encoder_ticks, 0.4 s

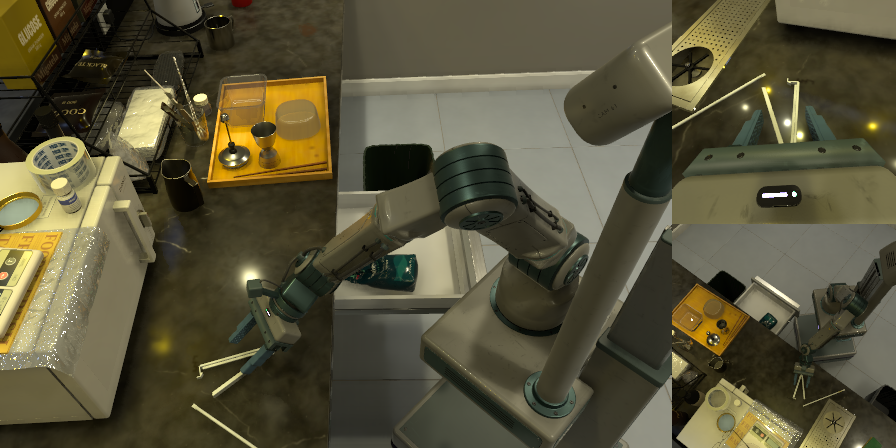R joints -87 33 -39 122 -53 -35 -128, 359 504 903, 24 73 -64, 95 -32 0, 61. Torso joints 455. Camera -188 703 1830, 52 -43 -74, -69 -72 -6
1062,2424,1602,3432,1443,1651,592,61,455

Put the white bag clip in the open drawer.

1067,2472,1607,3426,1493,1618,561,61,455
